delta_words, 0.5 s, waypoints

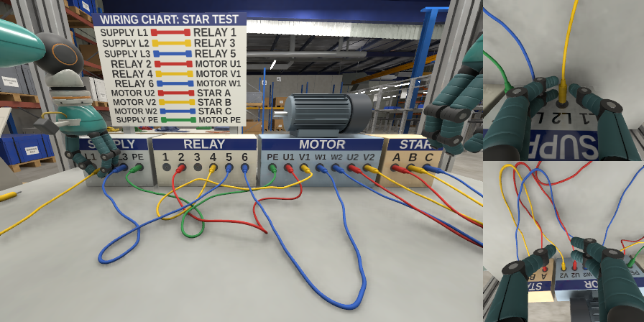R 311 35 242, 0 97 23, -100 0 1, 22, tips 0 -20 146, 12 19 147, -12 19 147. L -343 125 394, 0 99 13, -100 0 4, 15, tips 0 17 145, 12 -15 147, -12 -15 146. Base. Head 0 15. Camera 183, 0 26 97, 100 0 0

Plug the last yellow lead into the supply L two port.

R right 0 open 1t500499500i500500500m500500500 L right 1 tipright 1 close 7t500496500i500505500m500505500 B500500500
